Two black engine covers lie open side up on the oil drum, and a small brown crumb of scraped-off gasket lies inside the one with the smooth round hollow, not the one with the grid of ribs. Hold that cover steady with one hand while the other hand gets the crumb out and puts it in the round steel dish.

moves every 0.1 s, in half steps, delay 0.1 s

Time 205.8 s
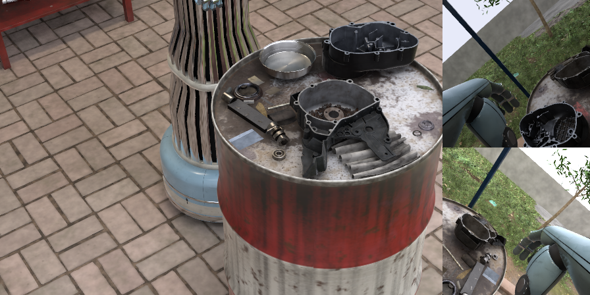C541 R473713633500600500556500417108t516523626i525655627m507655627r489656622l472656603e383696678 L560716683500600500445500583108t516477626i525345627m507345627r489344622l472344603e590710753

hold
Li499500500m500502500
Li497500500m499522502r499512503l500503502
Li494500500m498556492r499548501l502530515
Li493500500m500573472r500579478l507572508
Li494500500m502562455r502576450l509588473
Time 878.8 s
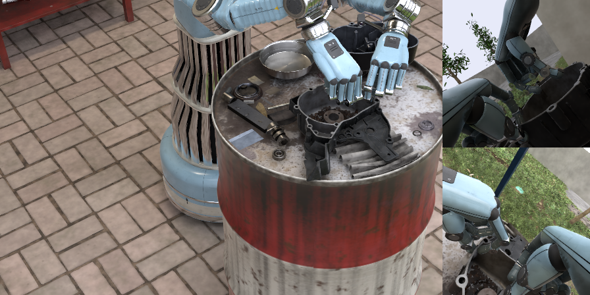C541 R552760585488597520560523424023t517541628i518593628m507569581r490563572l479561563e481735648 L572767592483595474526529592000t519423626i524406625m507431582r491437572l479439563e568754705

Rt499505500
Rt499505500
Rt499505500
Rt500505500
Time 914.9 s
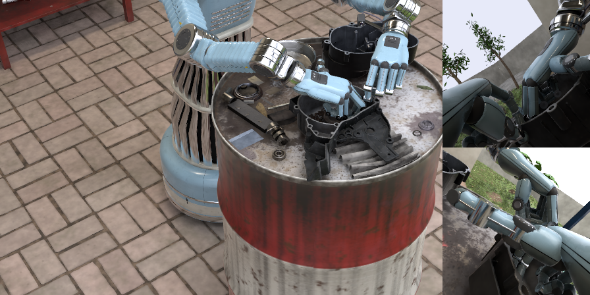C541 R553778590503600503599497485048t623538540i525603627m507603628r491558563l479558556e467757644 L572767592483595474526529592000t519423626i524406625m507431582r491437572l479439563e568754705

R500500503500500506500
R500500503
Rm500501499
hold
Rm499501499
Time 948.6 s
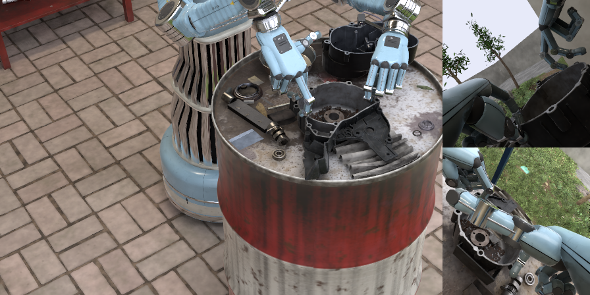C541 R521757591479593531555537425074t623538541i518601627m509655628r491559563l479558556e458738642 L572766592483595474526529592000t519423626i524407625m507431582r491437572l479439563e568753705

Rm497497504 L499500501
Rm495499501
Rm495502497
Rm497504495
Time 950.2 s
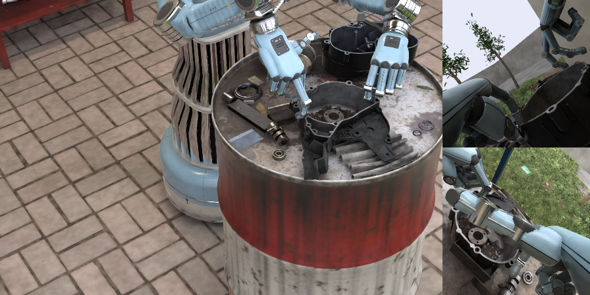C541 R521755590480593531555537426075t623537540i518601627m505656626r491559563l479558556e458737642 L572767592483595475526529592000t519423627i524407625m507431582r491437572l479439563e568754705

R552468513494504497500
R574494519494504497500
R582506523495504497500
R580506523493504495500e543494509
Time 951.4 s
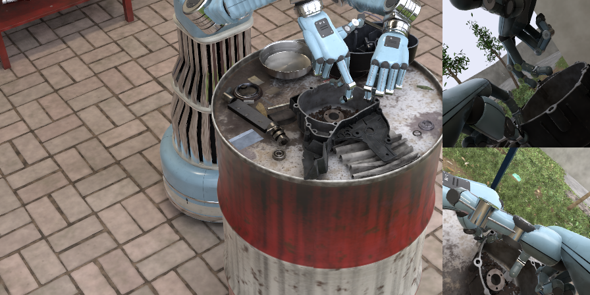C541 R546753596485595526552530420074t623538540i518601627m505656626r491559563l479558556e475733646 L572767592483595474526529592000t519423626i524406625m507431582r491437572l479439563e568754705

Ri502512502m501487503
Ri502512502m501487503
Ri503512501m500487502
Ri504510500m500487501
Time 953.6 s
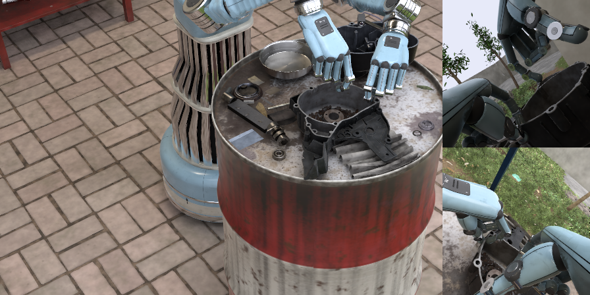C541 R546752596485595526552530420051t529531627i516628628m507569581r491563572l479561563e475733646 L572767592483595474526529592000t519423626i524406625m507431582r491437572l479439563e568754705

Rt494511500
Rt499507500
Rt499499500i500499500m500500499r500500499l501500499
Rt499505500m500499500r499500500l501500500
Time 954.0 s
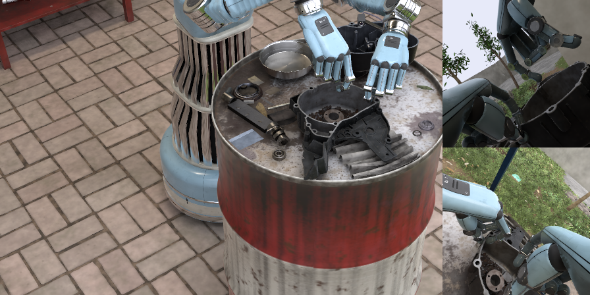C541 R546752596485595526552530420037t517545628i516628628m507569581r491563572l479561563e475733646 L572767592483595474526529592000t519423626i524406625m507431582r491437572l479439563e568754705

R499500501t499501500m500499500
R499504501t500507501i501494500m500499498r500500498l500500498
R499506501t500501500i500499500m500499500r500499500l501500500
Rt500506500i501493500m500499498r500500498l501500498
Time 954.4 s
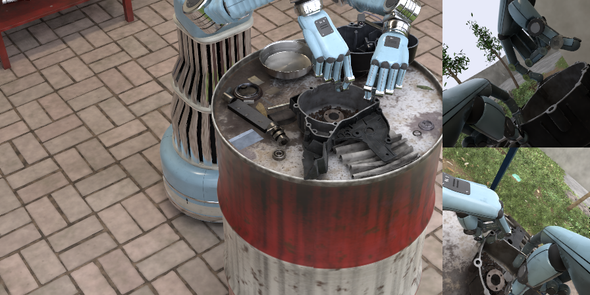C541 R546753596485595526552530420032t517548628i517623628m507570581r491563571l479561562e475733646 L572767592483595474526529592000t519423626i524406625m507431582r491437572l479439563e568754705

Rt500502500i500504500m500499501r500500501l501500501
hold
Rt499501500
Rt508487500m498503507r499498495l501498496
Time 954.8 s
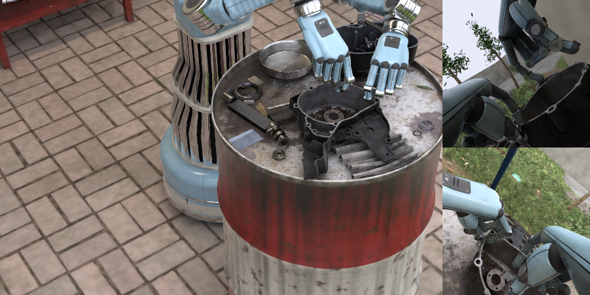C541 R546753596485595526552530420032t517550628i517627628m507569582r491563571l479561563e475733646 L572767592483595474526529592000t519423626i524406625m507431582r491437572l479439563e568754705

Rt508489501
Rt508489500m498504507r499498495l501498496
Rt508488499m500504507r500498495l501498497
Rt508487498m500505507r500498496
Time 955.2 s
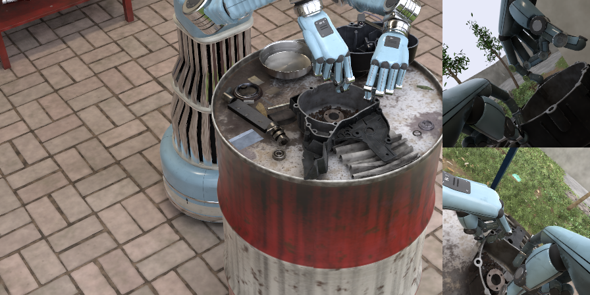C541 R546753596485595526552530420047t526537629i517627628m505573590r490560566l479559558e475733646 L572767592483595474526529592000t519423626i524406625m507431582r491437572l479439563e568754705

Rt508487497m500505507
Rt508486496m500506507
Rt508486495m500506507
Rt507487494m500506507
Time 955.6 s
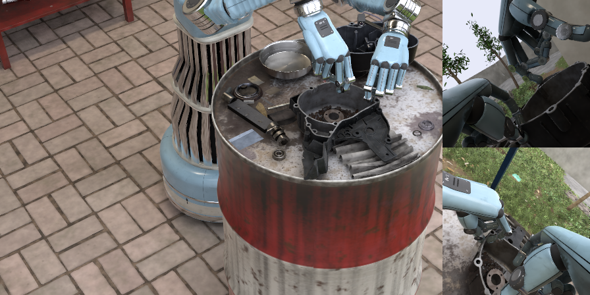C541 R546753596485595526552530420068t537520625i517629627m505579599r491558564l479558556e475733646 L572767592483595474526529592000t519423626i524406625m507431582r491437572l479439563e568754705

Rt508492495m500507506
Rt508496497m501507506
Rt509498497m501507506
Rt509500498m501507506
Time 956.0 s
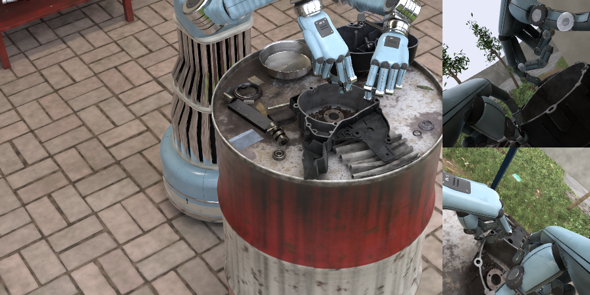C541 R546753596485595526552530420079t547512620i519633627m505581605r491558564l479558556e475733646 L572767592483595474526529592000t519423626i524406625m507431582r491437572l479439563e568754705

Rt484512507i497516501m501490483r500503506l501503506
Rt471510508i498523501m500487478
Rm501488482
Rt487502501i500509499m501496492
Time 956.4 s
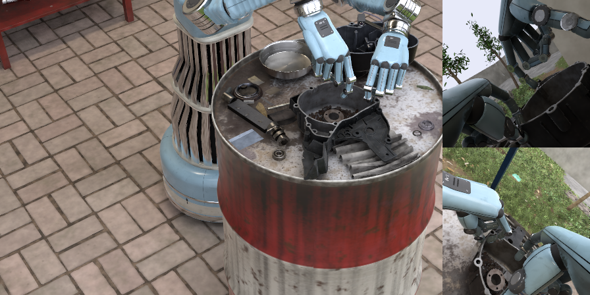C541 R546753596485595526552530420075t523521627i516655628m506571587r491561570l479560562e475733646 L572767592483595474526529592000t519423626i524406625m507431582r491437572l479439563e568754705

Rt491501500m501498495r500501501
Rt494501500r500501501
hold
Rr499501501
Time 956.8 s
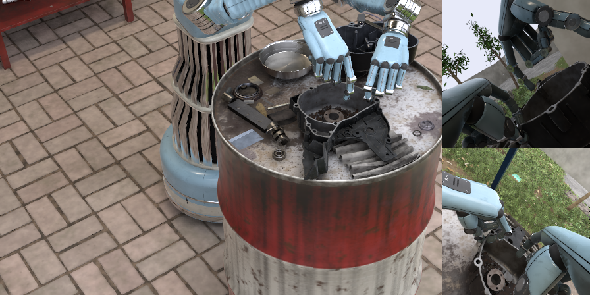C541 R546753596485595526552530420073t516523627i516655628m507569582r491562571l479561562e475733646 L572767592483595474526529592000t519423626i524406625m507431582r491437572l479439563e568754705

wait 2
Rt509500500m498504507r499498504l500501505
hold
Rt509499500m499504507r499498504l501501505
Rt509499499m500505507r500498504l501500504
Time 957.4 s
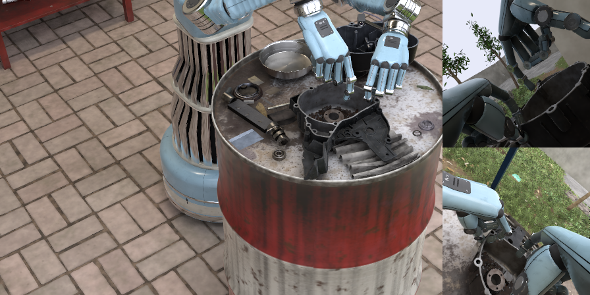C541 R546753596485595526552530420075t525523627i516655628m505573589r490561575l479561567e475733646 L572767592483595474526529592000t519423626i524406625m507431582r491437572l479439563e568754705

Rt509499499m500505507l502499503
Rt509499499m500505507r500499503l502499503
Rt509499499m500506507l502499502
Rt509499499m501506507
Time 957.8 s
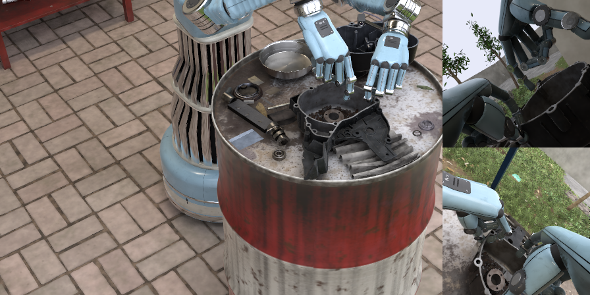C541 R546753596485595526552530420079t536521626i516655628m505579598r490559580l480560571e475733646 L572767592483595474526529592000t519423626i524406625m507431582r491437572l479439563e568754705

Rt509500498m501506506l501500501
Rt509500498m500507506
Rt509500498m499507506
Rt509499498m498508506
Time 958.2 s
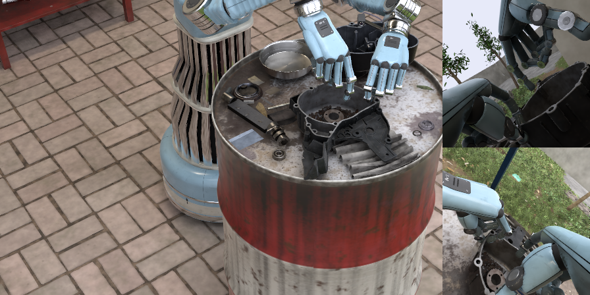C541 R546753596485595526552530420084t547521623i516655628m505587606r490559580l479560571e475733646 L572767592483595474526529592000t519423626i524406625m507431582r491437572l479439563e568754705

Rt509500497m500508506
Rt508499496m500509505
Rt508496496m500509505
Rt508495495m501509505
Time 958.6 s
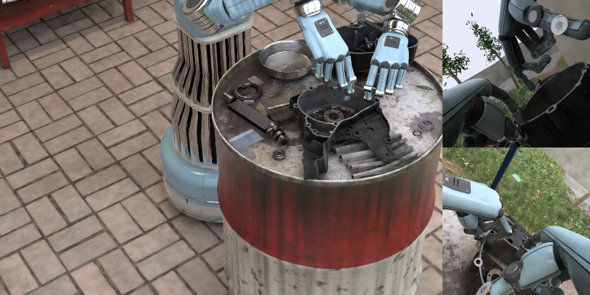C541 R546753596485595526552530420090t558520619i516655628m505598613r490559580l479560571e475733646 L572767592483595474526529592000t519423626i524406625m507431582r491437572l479439563e568754705

Rt508494495m501510504
Rt508497495m501510504
Rt508499495m501510503
Rt507497495m501511503
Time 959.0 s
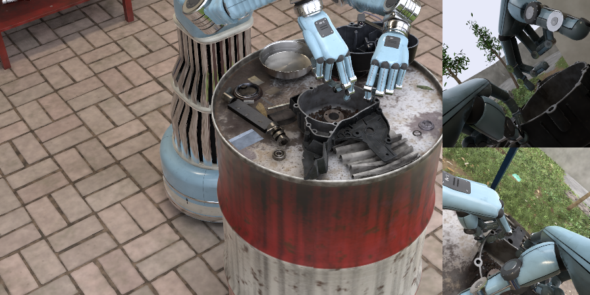C541 R546753596485595526552530420098t569518615i517656627m505610618r490559580l479560571e475733646 L572767592483595474526529592000t519423626i524406625m507431582r491437572l479439563e568754705

Rt508499495m501511503
Rt508499495m500511502
Rt508499494m500511502
Rt507498494m500512501
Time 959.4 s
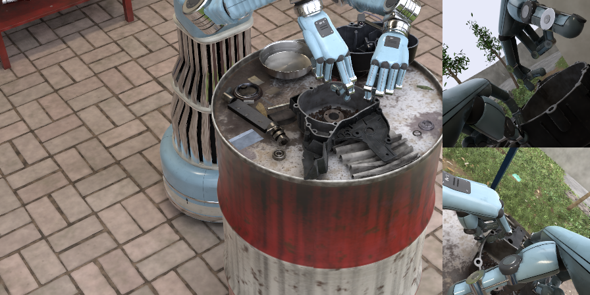C541 R546753596485595526552530420102t579521610i517656627m505623622r490559580l479560571e475733646 L572767592483595474526529592000t519423626i524406625m507431582r491437572l479439563e568754705

Rt507497493m501512501
Rt507499494m501512500
Rt507499494m501512500
Rt507500493m501510500
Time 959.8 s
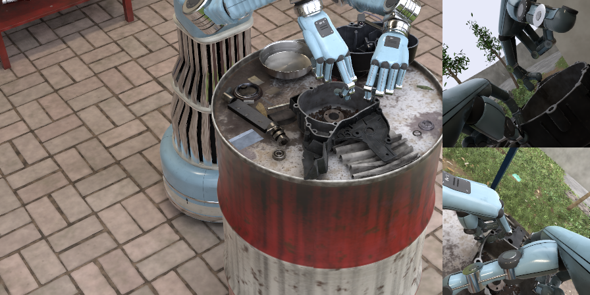C541 R546753596485595526552530420108t588521602i517656627m505637623r490559580l479560571e475733646 L572767592483595474526529592000t519423626i524406625m507431582r491437572l479439563e568754705

Rt507499493m501507501
Rt506498492m501506501
Rt506500493m501505501
Rt506499492m501505501
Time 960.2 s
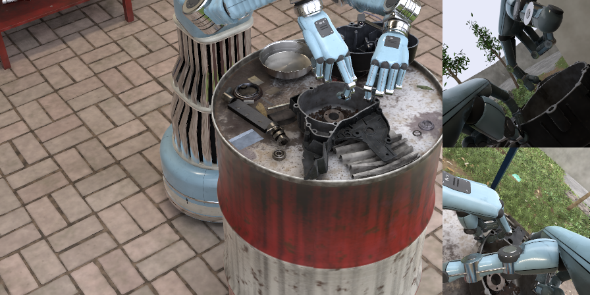C541 R546753596485595526552530420108t596520593i517656627m505645624r490559580l479560571e475733646 L572767592483595474526529592000t519423626i524406625m507431582r491437572l479439563e568754705

Rt506500493m501504501
Rt506502493m501504501
Rt506503493m501504501
Rt505502493m501504501
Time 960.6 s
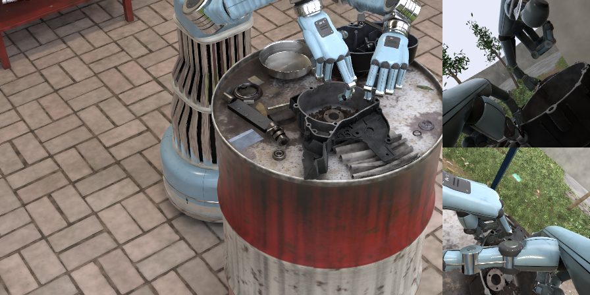C541 R546753596485595526552530420108t604523585i518656627m505650625r490559580l479560571e475733646 L572767592483595474526529592000t519423626i524406625m507431582r491437572l479439563e568754705

Rt505503493m501504501
Rt505503493m501504501
Rt505504493m501504501
Rt505504493m501505501
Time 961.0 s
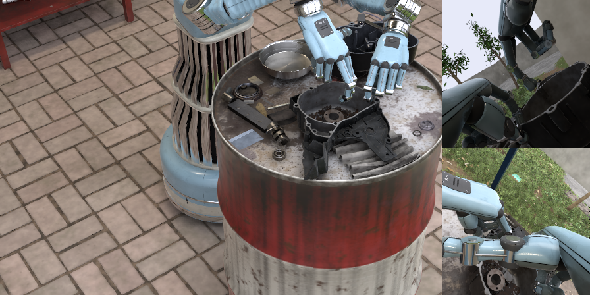C541 R546753596485595526552530420108t611527576i518656627m505655627r490559580l479560571e475733646 L572767592483595474526529592000t519423626i524406625m507431582r491437572l479439563e568754705

Rt504503492m501505500
Rt504503492m501504500
Rt504502492
Rt504503492
